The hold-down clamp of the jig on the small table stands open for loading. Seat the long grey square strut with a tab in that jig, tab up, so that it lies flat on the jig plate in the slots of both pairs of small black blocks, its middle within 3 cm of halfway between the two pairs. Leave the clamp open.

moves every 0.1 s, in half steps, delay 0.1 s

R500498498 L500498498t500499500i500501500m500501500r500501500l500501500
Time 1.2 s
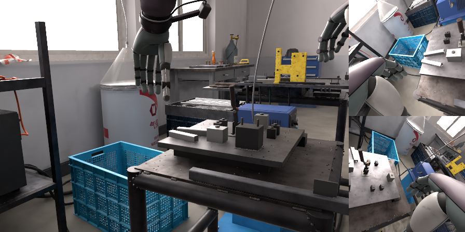C513 R604506432500600500476500597114t515476637i521609641m504609641r487610636l472611618e654429326 L492523414500600500524500403114t515524637i521391641m504391640r487390636l472389618e524430308

L511504494500502500500t500496502i500505500m500505500r500505500l500504502
L528514487500508502500t500495502i500506500m500506500r500506500
L555526477500516502500t500493502i500501500m500500501r500505500l500504502
L578536469501524504500t500484504i500504501m500501500r500503500
L595542462501532506500t500495500i500506500m500506500r500506500l501506500
L607546458501540508500t500497499i500511500m500511499r500506500l500506500
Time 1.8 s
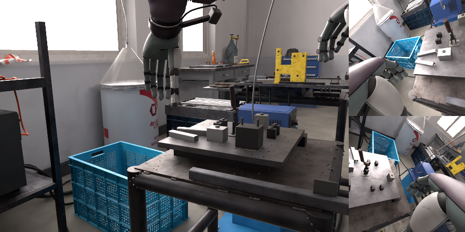C513 R604506432500600500476500597114t515476637i521609641m504609641r487610636l472611618e654429326 L499527411499600500516500401105t515515641i521395641m504394641r488396636l472394621e525429306

L610544456501544508500t500495498i500510499m500512500r500512500l500511500
L608544454501546506500t500492499i500511500m500512500r500512500l500511500
L606542456501546506500t500489500i500512500m500512500r500512500l500511500
L606544456501546506500t500494501i500505500m500502500r500506500l500505500
L608548456501544506500t500483500i500509499m500504499r500505500l500505500
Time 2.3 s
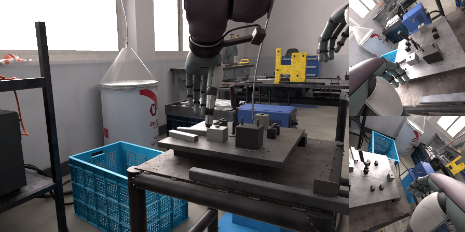C513 R604506432500600500476500597114t515476637i521609641m504609641r487610636l472611618e654429326 L521536403494600502486501401076t515503640i521413641m504412641r488412636l473410621e528427302

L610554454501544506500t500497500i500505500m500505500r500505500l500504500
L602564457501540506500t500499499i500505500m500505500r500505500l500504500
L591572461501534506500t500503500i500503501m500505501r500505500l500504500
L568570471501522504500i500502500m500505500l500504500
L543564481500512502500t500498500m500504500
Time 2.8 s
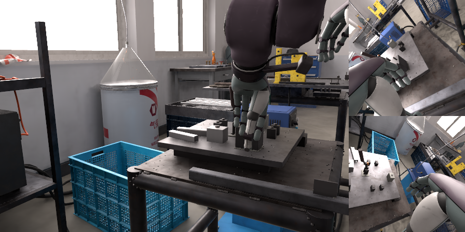C513 R604506432500600500476500597114t515476637i521609641m504609641r487610636l472611618e654429326 L542548395489599505458500409061t515496640i521421641m504418640r488420636l473417621e534428305

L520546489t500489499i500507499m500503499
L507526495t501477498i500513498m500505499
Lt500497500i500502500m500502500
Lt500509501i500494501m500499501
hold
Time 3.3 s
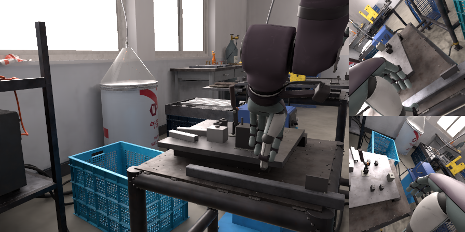C513 R604506432500600500476500597114t515476637i521609641m504609641r487610636l472611618e654429326 L548557393489599506453500412036t516479639i521432639m504425640r488422636l473419621e541430311

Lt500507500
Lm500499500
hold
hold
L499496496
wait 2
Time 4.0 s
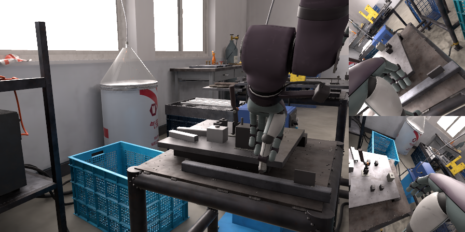C513 R604506432500600500476500597114t515476637i521609641m504609641r487610636l472611618e654429326 L548557393489599506453500412055t515493640i521423641m504422641r488422636l473419621e541430311

L500498498
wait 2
L486496502500502498500t500507500i500493500m500494500r500494500l500493500
L470494505502504498500t500519500i500481500m500482500r500483500l500482500
L457494509502506498500t500525500i500471500m500475501r500476502l500473498
L453498510502508498500t500522498i500476500m500475500r500477500l500479497
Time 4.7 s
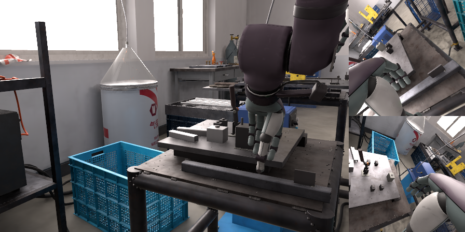C513 R604506432500600500476500597114t515476637i521609641m504609641r487610636l472611618e654429326 L546557393489599506452500412070t515501640i521415641m504415641r488415636l472411621e538430311

L457510509502508498500t500514497i500486499m500485499r500484499
L464524506502506498500
L474536504502504500500l500498499
L486544500
L492548499
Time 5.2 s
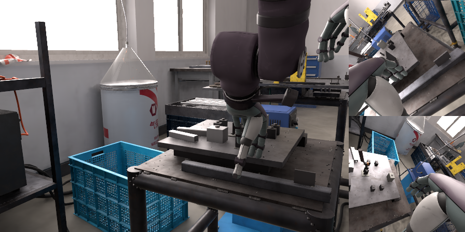C513 R604506432500600500476500597114t515476637i521609641m504609641r487610636l472611618e654429326 L538560395491599507448502414114t515524637i521391640m504391640r487390636l472390618e527432314

L496548499
L498546498
L500540498
L494528491
L489512482
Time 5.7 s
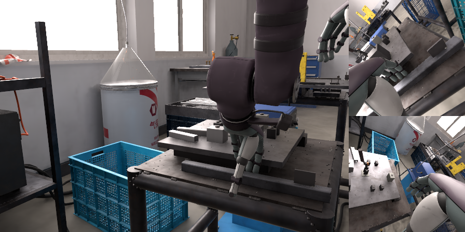C513 R604506432500600500476500597114t515476637i521609641m504609641r487610636l472611618e654429326 L537569395491599508448502415114t515524637i521390640m504391640r488390636l472389618e531436323

L483502470500500500500
L478498465498500500500
L478498465e492492485
L483496470e493492485
L491488481498500502500i500501501e493490481
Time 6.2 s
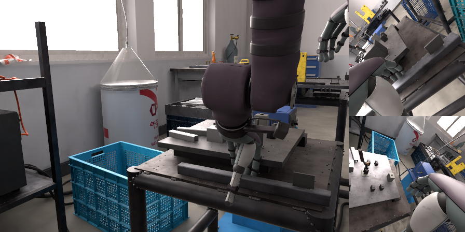C513 R604506432500600500476500597114t515476637i521609641m504609641r487610636l472611618e654429326 L534571391491599507448501415114t515524637i521390640m504390640r487390636l472389618e529436322

L499476496t500491502r500506500l501509503e490488475
L510462513498498500500t500488504i500504501m500502501l500505503e494486473
L518454525500496500500t500479505i500510501m500505500r500505500l500503502
L524460535500496500500t500470504i499517501m500509500r500503500
L524472539500494500500t500500498i500501499m500503499r500505500l500505500
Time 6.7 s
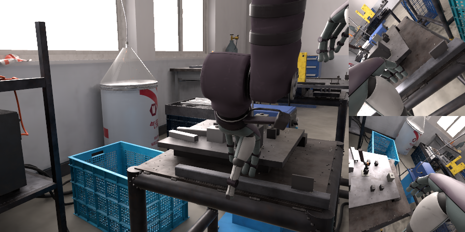C513 R604506432500600500476500597114t515476637i521609641m504609641r487610636l472611618e654429326 L534566390490599506448500414104t515512641i521395641m504392641r488395636l472394621e528433317

L525490541500494500500t500502497i500507499m500512500r500512500l500512500
L522504539500494500500t500507497i501508499m500512500r500512500l500511500
L517508528t500494499m500512501r500512500l500511499
Lt500490500i500511500m500512500r500512500l500511500
Lt500488500i500512500m500512500r500512500l500511500
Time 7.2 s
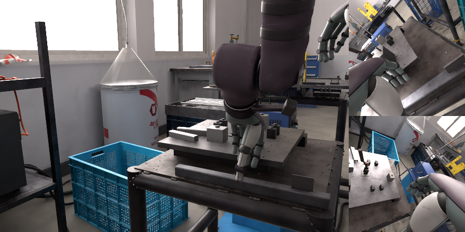C513 R604506432500600500476500597114t515476637i521609641m504609641r487610636l472611618e654429326 L539564398490599505452500412078t515502640i521410641m504409641r488409636l472408621e533434320

Lt500496500i500512500m500512500r500512500l500511500
Li500505500m500505500r500505500l500505500
Li500504500m500505500r500504500l500504500
Ll500501500
Lt500498500m500503500
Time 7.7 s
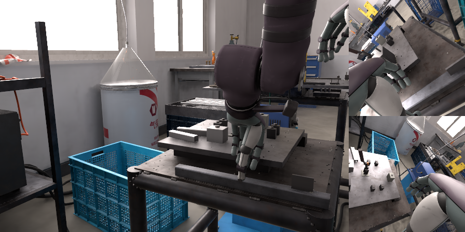C513 R604506432500600500476500597114t515476637i521609641m504609641r487610636l472611618e654429326 L539564399490599506452500412057t515495640i521423641m504422641r488423636l472421621e534434321

Li500502500
L502506498t500492499i500505499m500503499r500506500l500506500
L502520498502498500500t500495500i500506500m500505500r500505500l500505500
L502534500t500496500m500505500r500505500l500505500
L500540500t500498500m500504500
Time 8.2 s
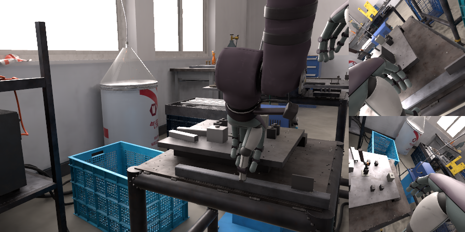C513 R604506432500600500476500597114t515476637i521609641m504609641r487610636l472611618e654429326 L539566399490599506452500412044t515488640i521430641m504428640r488430636l472427621e535435322

L500536500500498502500
Lt500497500
Lt500497500i500503499m500501500
Lt500490498i500506498m500503499
Lt500495500i500505500m500504500r500505500l500505500
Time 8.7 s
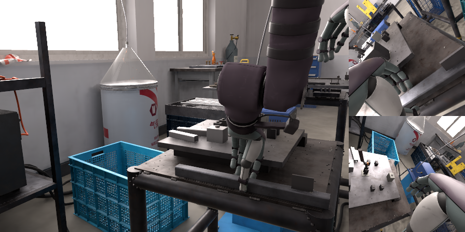C513 R604506432500600500476500597114t515476637i521609641m504609641r487610636l472611618e654429326 L539572399489599506453500412038t515485640i521433640m504432640r488431636l472428621e539438327

Lt500496500m500504500
Lt499498501i500503501m500504501r500505500l500505500
Lt500497500i500505500m500504500r500505500l500505500
Lt500497500i500505500m500504500r500505500l500505500
Lt500501500i500505500m500505500r500505500l500505500
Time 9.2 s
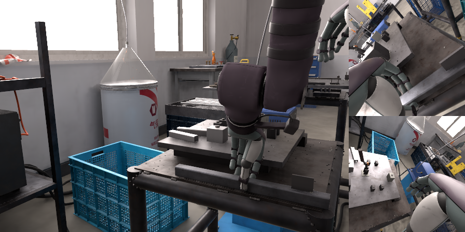C513 R604506432500600500476500597114t515476637i521609641m504609641r487610636l472611618e654429326 L539572399489599506453500412024t515478640i521440641m504438640r488438636l472435621e539438327

Li500501500m500504500r500499500l500505500
Lt500499500i500501500m499500500r500501500l500506500
Lt501490498i499504498m500500499l500504500
Lt501482496i499508497m500502498r500502499
Lt502478495i499511496m500505498r500503499
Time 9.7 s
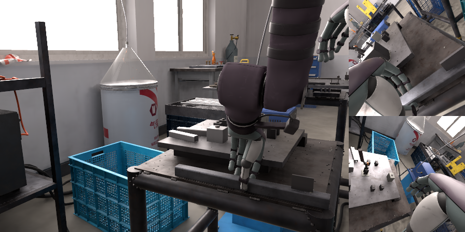C513 R604506432500600500476500597114t515476637i521609641m504609641r487610636l472611618e654429326 L539572399489599506453500412021t515477639i521442640m504440640r487440636l472443621e539438327

Lm500505498r500504499
Li499512496m500506498l500501500
hold
L500494498
L500482498t501480494
L500464498
L500440500
L500426498
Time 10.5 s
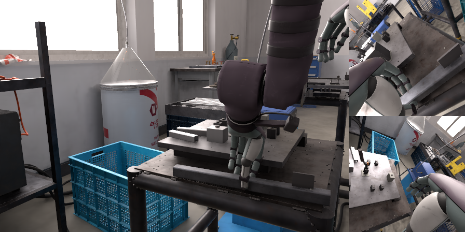C513 R604506432500600500476500597114t515476637i521609641m504609641r487610636l472611618e654429326 L539570399489599506453500412020t516476639i521442641m504441640r487441636l472444621e538437325

L500424498
L500436498
hold
L500478500
hold
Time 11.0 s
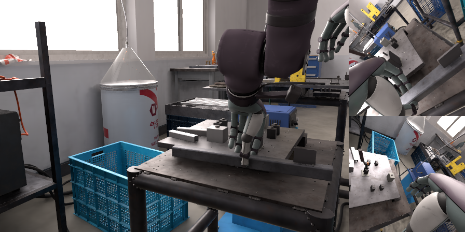C513 R604506432500600500476500597114t515476637i521609641m504609641r487610636l472611618e654429326 L539557399489599506453500412020t516476639i521442641m504441640r487441636l472444621e532432315

hold
L500496498
L500494498t499480495r501504499
L502478502
L503456508
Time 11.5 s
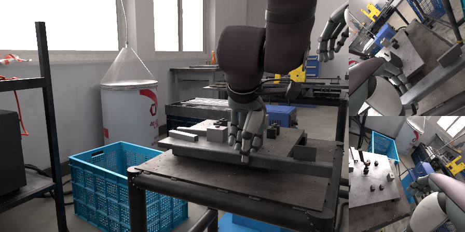C513 R604506432500600500476500597114t515476637i521609641m504609641r487610636l472611618e654429326 L539556399489599506453500412020t516476639i521442641m504441640r487441636l472444621e532431314

L509428521
L512404535
L516390548
L520384562502502498500
L524386573t498480494
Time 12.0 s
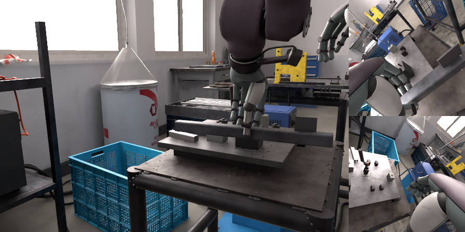C513 R604506432500600500476500597114t515476637i521609641m504609641r487610636l472611618e654429326 L541541405489599506453500412020t516476640i521442641m504441640r488442636l472444621e526430308

L525392581
L529400591500502500500
L532410596500504500500
L535420606
L538430609
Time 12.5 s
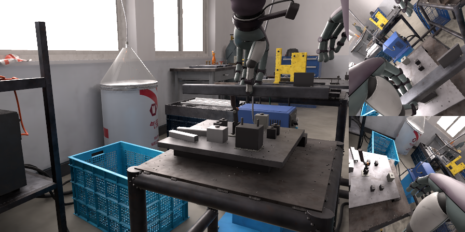C513 R604506432500600500476500597114t515476637i521609641m504609641r487610636l472611618e654429326 L547521424490599506452500413020t515476639i521442641m504441640r488441636l472444621e522432312

L539446617504502499500
L540462621504502499500
L538488623
L538510622502502498500
L536542612
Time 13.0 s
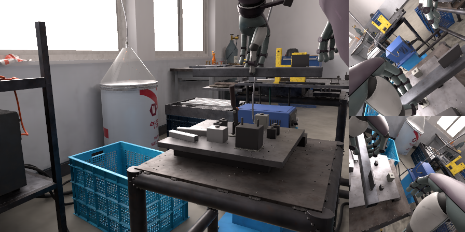C513 R604506432500600500476500597114t515476637i521609641m504609641r487610636l472611618e654429326 L554513446490599507450501413020t515476639i521442641m504441640r488441636l472444621e527442331

L530570598
L525594577
L517610558
L510616539
L506614523
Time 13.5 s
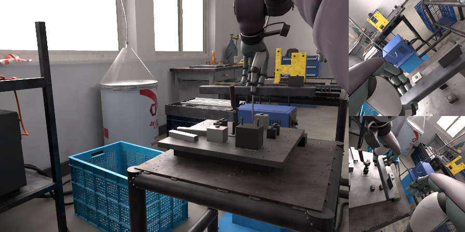C513 R604506432500600500476500597114t515476637i521609641m504609641r487610636l472611618e654429326 L560530466491599506450501414020t515476639i521442641m504441640r488441636l472444621e535460350

L504596512
L503574504
L500544500
hold
hold
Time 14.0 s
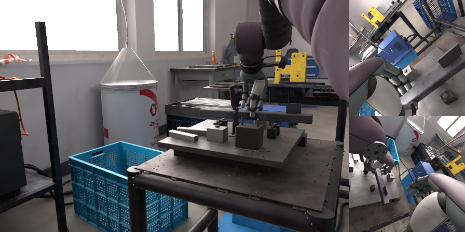C513 R604506432500600500476500597114t515476637i521609641m504609641r487610636l472611618e654429326 L561547469491599507450502414020t515476639i521442641m504441640r488441636l472444621e536469356

L499498496
Lt498480495m501504499r500504498
hold
L500498498500502502500
L500506498501506506500
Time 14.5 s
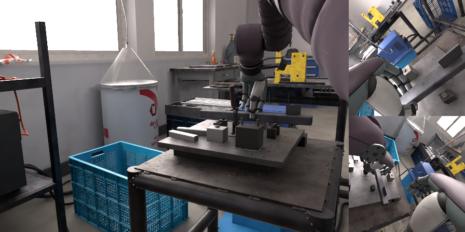C513 R604506432500600500476500597114t515476637i521609641m504609641r487610636l472611618e654429326 L561548469491599507450502414020t514476640i521442641m504441641r487441636l472444621e536469356

L498514498499508506500
L498520498
L498522498
L499524496
L499526496
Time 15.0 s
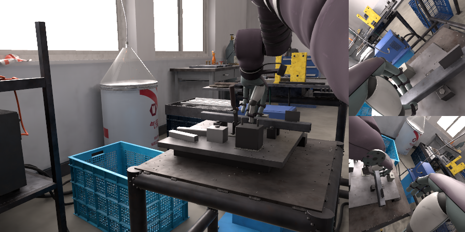C513 R604506432500600500476500597114t515476637i521609641m504609641r487610636l472611618e654429326 L561552469488599507447500415020t514476640i521442641m505441641r487441636l472444621e537471357

L499526496
L500522498
L500518498
L500512498
L498508498
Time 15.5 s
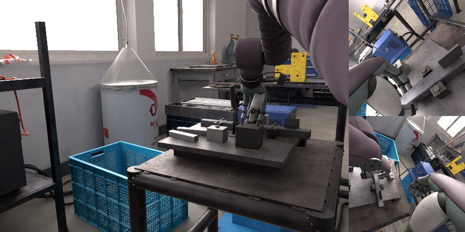C513 R604506432500600500476500597114t515476637i521609641m504609641r487610636l472611618e654429326 L561558469488599507447500415020t514476640i521442641m505441641r487441636l472444621e537473358

L498504498
L500502498
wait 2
L499502496t500489497i500507497m500502499r500502499
Lt500499500i500501500m500501500r500501500
Lt500502500i500498500m500498500r500498500l500498500
Lt500504500i500496500m500496500r500496500l500495500
Lt500508500i500490500m500490500r501494499l500488500
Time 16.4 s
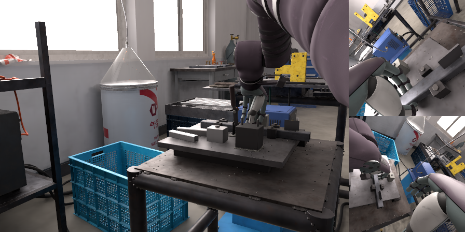C513 R604506432500600500476500597114t515476637i521609641m504609641r487610636l472611618e654429326 L561559469488599507447500415023t514478640i521441641m505440641r487441636l472444621e537473358

Lt501510500i500487500m500489500r500489500
Lt501506500i500492500m500493500l500490500
Ll500493500
Lr500499500
Lt500499500
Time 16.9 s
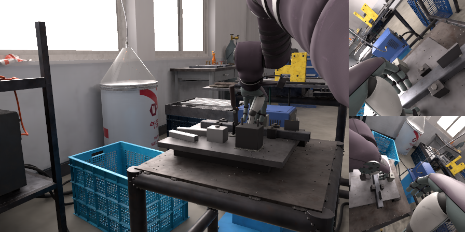C513 R604506432500600500476500597114t515476637i521609641m504609641r487610636l472611618e654429326 L561559469488599507447500415044t515487640i521429641m504429641r487429636l472429621e537474358

L500488498l500499500
L500472498
L500446498
L500416498
L498390498
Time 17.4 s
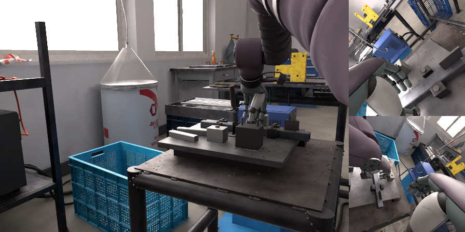C513 R604506432500600500476500597114t515476637i521609641m504609641r487610636l472611618e654429326 L561556469488599507447500415043t515486640i521429641m504429641r487429636l472426621e537472358

L497372496
L494364491
L491362483
L486366474
L476378461
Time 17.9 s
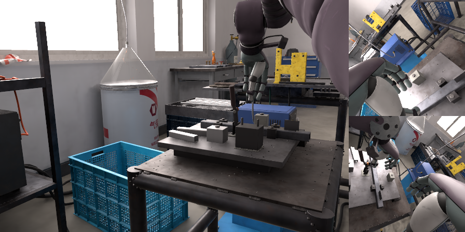C513 R604506432500600500476500597114t515476637i521609641m504609641r487610636l472611618e654429326 L560532468488599507447500415043t515486640i521429641m504429641r487429636l472426621e536464353

L470400452
L470430450
L475456457
hold
L492490487
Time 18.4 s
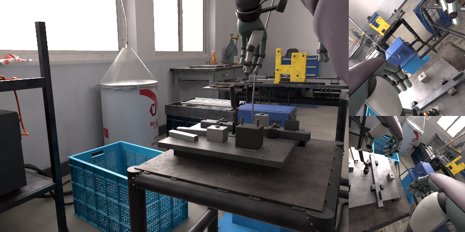C513 R604506432500600500476500597114t515476637i521609641m504609641r487610636l472611618e654429326 L555513460488599508447500415043t515486640i521429641m504429641r487429636l472426621e531453344

L497496494
hold
hold
hold
hold
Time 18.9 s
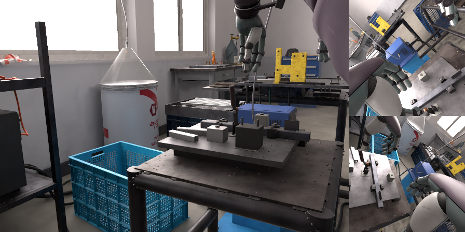C513 R604506432500600500476500597114t515476637i521609641m504609641r487610636l472611618e654429326 L554512458488599507447500415043t515486640i521429641m504429641r487429636l472426621e530452343

hold
hold
hold
hold
hold
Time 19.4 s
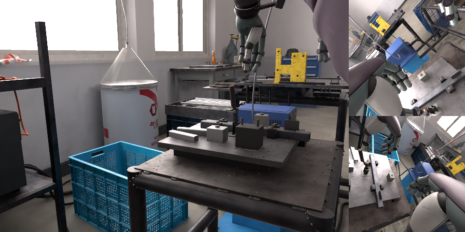C513 R604506432500600500476500597114t515476637i521609641m504609641r487610636l472611618e654429326 L554512458488599507447500415043t515486640i521429641m504429641r487429636l472426621e530452343

done
